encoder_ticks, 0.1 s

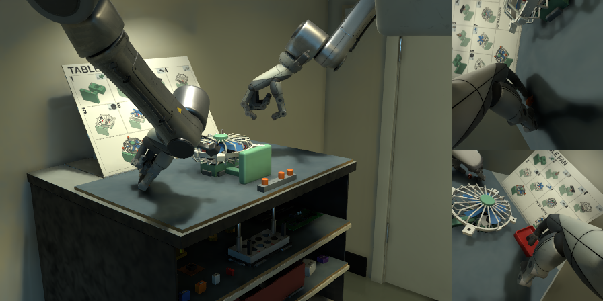R joints 80 57 -122 99 9 -13 93, 647 -195 113, 0 1 -100, 79 61 1, 22, tips 15 24 122, 17 78 123, 7 47 80, -11 44 71. L joints 67 40 -119 97 5 -63 85, 638 190 16, 26 49 -83, -88 47 1, 15, tips 16 -29 122, 17 -73 124, 7 -47 78, -11 -44 69. Torso joints 834. Camera -245 675 346, 75 -62 -25, -64 -77 -2
2958,2696,663,3174,2146,1896,3104,22,15,24,122,17,78,123,7,47,80,-11,44,71,2813,2500,696,3149,2101,1329,3019,15,16,-29,122,17,-73,124,7,-47,78,-11,-44,69,834

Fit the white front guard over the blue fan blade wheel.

2958,2696,663,3174,2146,1896,3104,23,15,24,122,17,78,123,7,47,79,-11,44,71,2803,2563,732,3150,2099,1497,3061,16,16,-28,122,17,-74,124,7,-47,79,-11,-43,71,834
